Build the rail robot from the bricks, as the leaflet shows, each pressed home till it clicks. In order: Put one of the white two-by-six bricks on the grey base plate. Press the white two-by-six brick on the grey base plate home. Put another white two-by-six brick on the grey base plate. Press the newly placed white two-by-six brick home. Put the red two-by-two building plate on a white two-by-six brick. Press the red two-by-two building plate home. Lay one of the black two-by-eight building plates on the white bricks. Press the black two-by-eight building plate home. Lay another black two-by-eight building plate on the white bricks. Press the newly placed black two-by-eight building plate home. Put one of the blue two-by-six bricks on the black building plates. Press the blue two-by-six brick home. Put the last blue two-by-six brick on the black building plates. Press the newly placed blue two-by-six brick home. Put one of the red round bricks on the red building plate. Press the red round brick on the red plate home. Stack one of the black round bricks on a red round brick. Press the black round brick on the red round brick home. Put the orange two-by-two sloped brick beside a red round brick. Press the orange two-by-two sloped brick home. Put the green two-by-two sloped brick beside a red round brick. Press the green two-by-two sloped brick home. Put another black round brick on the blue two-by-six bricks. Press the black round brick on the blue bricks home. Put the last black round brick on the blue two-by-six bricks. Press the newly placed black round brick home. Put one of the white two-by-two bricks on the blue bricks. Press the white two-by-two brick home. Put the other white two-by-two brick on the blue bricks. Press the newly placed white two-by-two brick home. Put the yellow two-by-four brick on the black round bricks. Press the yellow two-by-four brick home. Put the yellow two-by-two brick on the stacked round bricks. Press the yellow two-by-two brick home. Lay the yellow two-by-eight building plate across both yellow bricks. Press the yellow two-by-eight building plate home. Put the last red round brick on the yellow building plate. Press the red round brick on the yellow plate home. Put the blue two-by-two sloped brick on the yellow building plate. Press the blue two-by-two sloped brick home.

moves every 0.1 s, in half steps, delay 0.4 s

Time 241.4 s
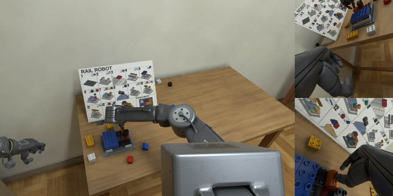C540 R476678409520598501500499600004t513527604i513551605m505536562r492534556l482533550e537614359 L393670357500600500451500413016t514480591i514441592m505463563r492466555l482467550e398614267

R506518499
R505522502t500499501
R504522503
R506518504
R505506502t502497501
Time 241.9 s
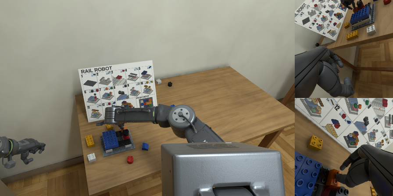C540 R476679409520598501500499600003t513528604i513551605m505536562r492534556l482533550e537614359 L393670357500600500451500413016t514480591i514441592m505463563r492466555l482467550e398614267

R507492501
R506472499t503496501e503474501
R505452497t502497501e500460500
R502434495e498450496
R502432495t500501500e495450494
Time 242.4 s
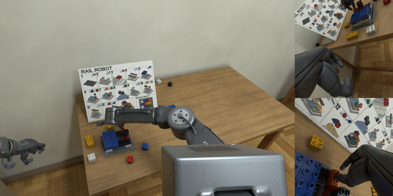C540 R476679409520598500500500600003t512529604i513551605m505536562r492534556l482533550e537615359 L393670357500600500451500413016t514480591i514441592m505463563r492466555l482467550e398614267

R501452497t499502500
hold
R502492499
hold
hold
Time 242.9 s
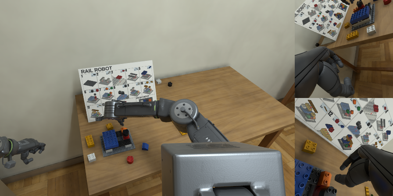C540 R476668409520598501500499600005t513527605i513551605m505536562r492534556l482533550e537606359 L393670356500600500451500413016t514480591i514441592m505463563r492466555l482467550e398614267

R531502504500490500500t500498500i499502500
R562506511500478500500t500497500i499503500
R603510518501462497500t500496500i499504500e618474539
R630512522501452497500t500498500i500502500e648470535
R646514527501446497500t500496500i500504500e661474526
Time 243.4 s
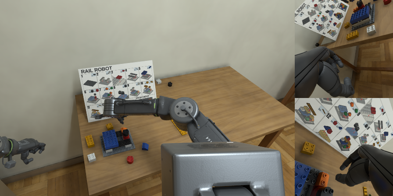C540 R477668409521598501499499600004t513527605i513551605m505536562r492534556l482533550e538605359 L393670357500600500451500413016t514480591i514441592m505463563r492466555l482467550e398614267

R650520532501442497500t500498500i500502500e668490514
R650522532501442497500t500495500i500505500e665506502
R649524533501442497500t500498500i500502500e669528489
R649522530501442497500t500495500i500506500
R651522529501442497500t500498500i500502500e652540464
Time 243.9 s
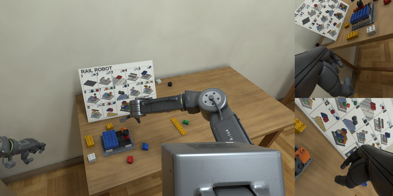C540 R502671415521597509467498594011t512522605i513556605m505536562r492534556l482533550e568599366 L393670357500600500451500413016t514480591i514441592m505463563r492466555l482467550e398614267

R652520526501442497500t500494500i499506500e635538457
R652520526503442496500t500498500i499501500e621542450
R654518530503442496500t500494500i500506500e602538449
R649516534503444496500t500498500i500501500
R626510533504452498500t500495500i500505500
